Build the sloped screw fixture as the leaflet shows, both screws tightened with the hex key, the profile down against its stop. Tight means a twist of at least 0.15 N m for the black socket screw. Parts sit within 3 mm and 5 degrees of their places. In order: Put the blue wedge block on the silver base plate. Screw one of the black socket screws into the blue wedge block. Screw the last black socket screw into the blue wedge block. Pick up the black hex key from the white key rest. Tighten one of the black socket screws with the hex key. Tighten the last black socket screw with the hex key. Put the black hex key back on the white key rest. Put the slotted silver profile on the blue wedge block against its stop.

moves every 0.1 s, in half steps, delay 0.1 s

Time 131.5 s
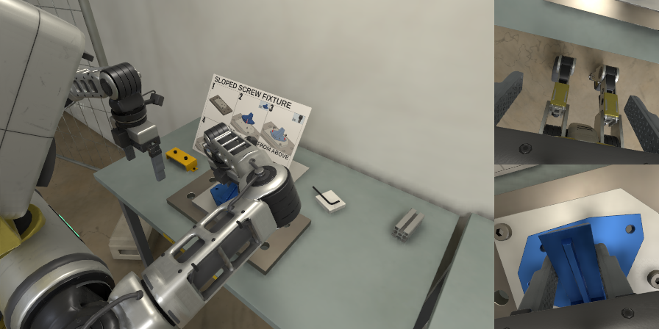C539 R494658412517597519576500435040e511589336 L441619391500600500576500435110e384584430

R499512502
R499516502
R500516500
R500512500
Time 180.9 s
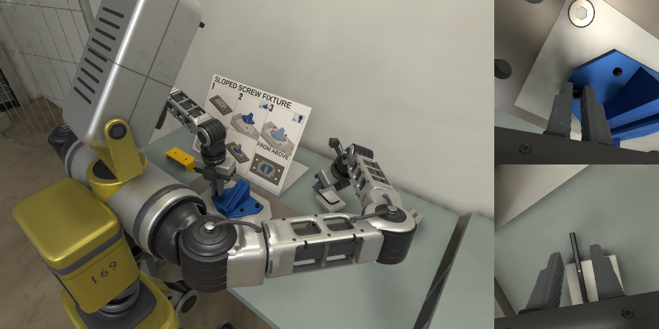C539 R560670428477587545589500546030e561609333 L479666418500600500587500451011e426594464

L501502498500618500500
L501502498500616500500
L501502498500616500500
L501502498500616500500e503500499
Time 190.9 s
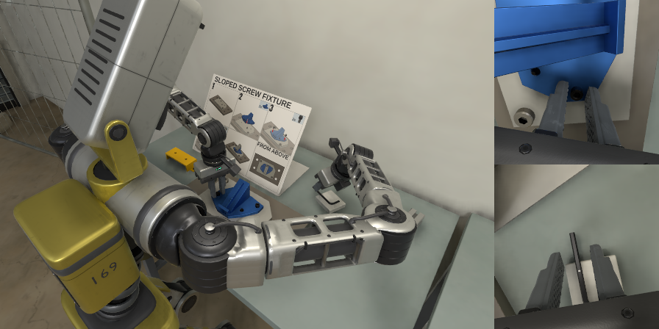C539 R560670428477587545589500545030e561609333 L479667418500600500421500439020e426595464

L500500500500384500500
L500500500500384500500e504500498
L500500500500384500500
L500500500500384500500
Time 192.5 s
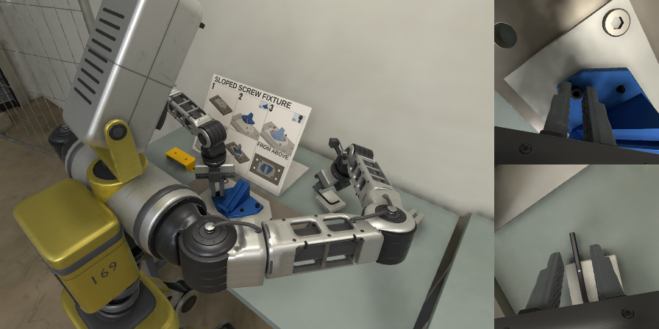C539 R560670428477587545589500545030e561609333 L479667418499600501600501504012e426596464

hold
L500500500500508500500
L500500500500550500496e500494500
L500500500498594499500
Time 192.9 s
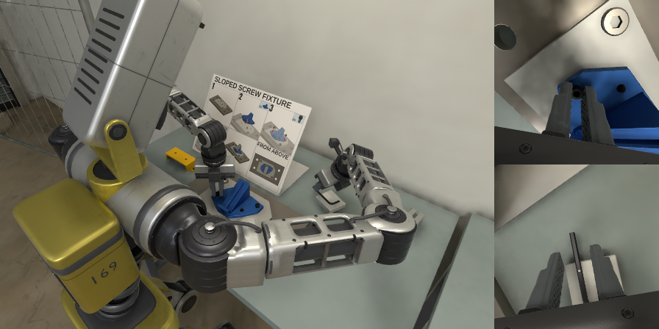C539 R560670428477587545589500545030e561609333 L479667418499600501600501496012e426596464

L500500500500612500500
L500500500501614498500e497496501
L500500500500616500500
L501500498500616500500
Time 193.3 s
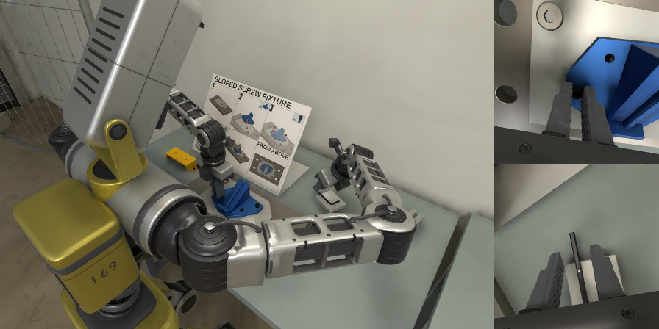C539 R560670428477587545589500545030e561609333 L478667418501600501563500423012e426595464

L501500498500616500500e500496500
L501500498500616500500
L501500498500616500500
L501500498500616500500e500494500
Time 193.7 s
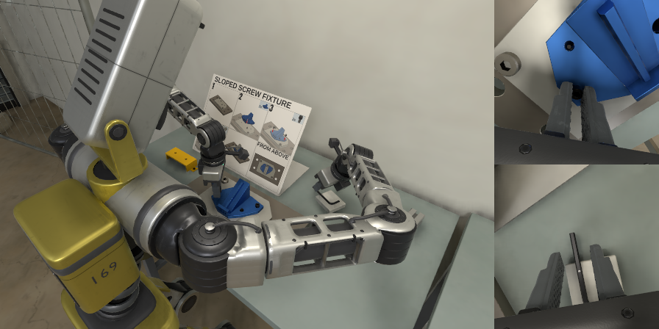C539 R560670428477587545589500546030e561609333 L478667418500600500480500402012e426595464

L501500498500616500500
L501500498500616500500
L501500498500616500500
L501500498500616500500e499500502
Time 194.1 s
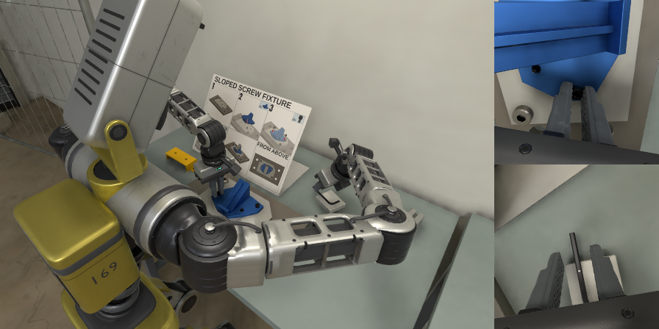C539 R560670428477587545589500545030e561609333 L479667418500600500411500454012e426594464

L501500498500616500500
L499500497500616500500e500494500
L499500497498616499500
L499500497500616500500
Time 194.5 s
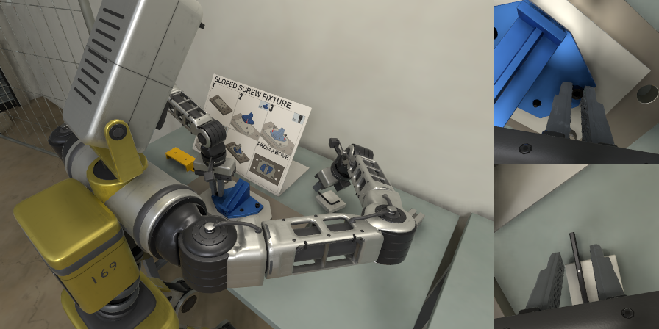C539 R560670428477587544589500545030e561609333 L479667418500600500408500540012e426594464

L498500499500616500500e504498498
L498500499500616500500
L498500499500616500500
L498500499500616500500
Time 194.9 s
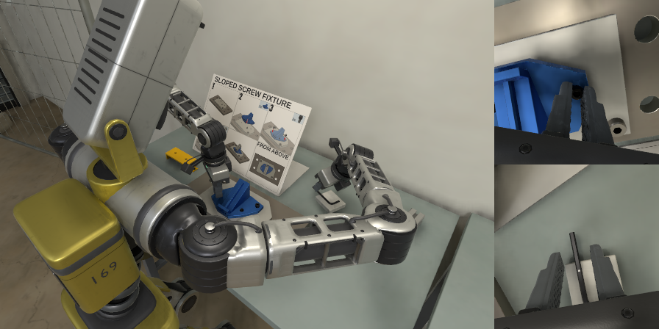C539 R560670428477587545589500545030e561609333 L479667418500600500473500596012e426594464

L500500500500616500500e500496500
L500500500500608500515
L500500500500566500508
L500500500500522500500
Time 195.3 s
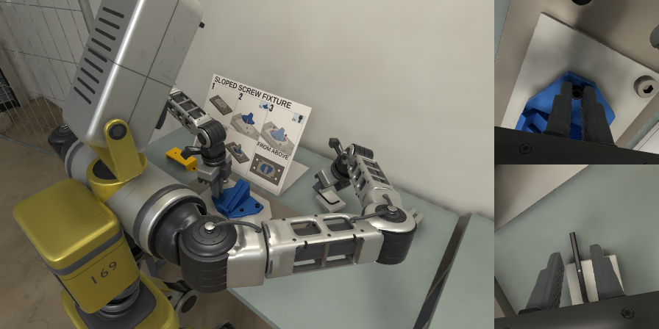C539 R560670428477587545589500546030e561609333 L479667418500600500551500586012e426594464

hold
hold
hold
hold
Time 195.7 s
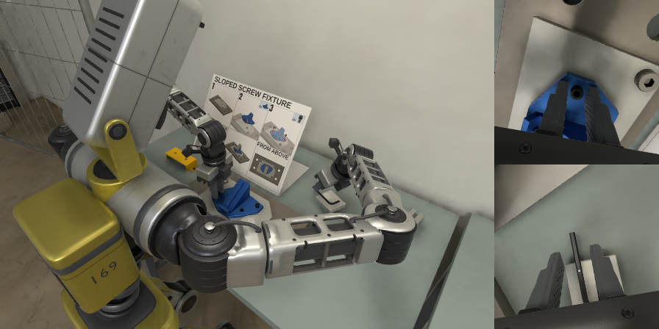C539 R560670428477587545589500546030e561609333 L479667418500600500555500584020e426594464

hold
R499504502
R498508503
R495516509
R492524509
R491526511
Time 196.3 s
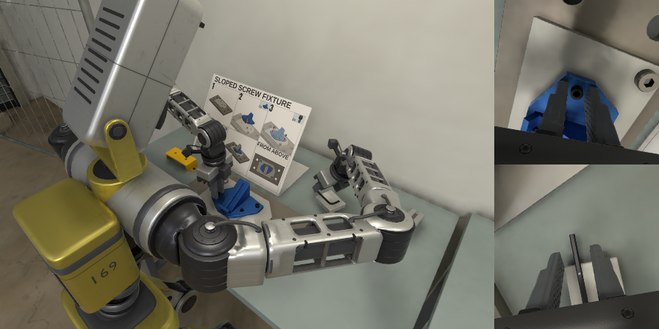C539 R559672429477587545589500546030e560610334 L479667418500600500554500584020e426594464

R491524511
R493518508
R498512503
R499506502
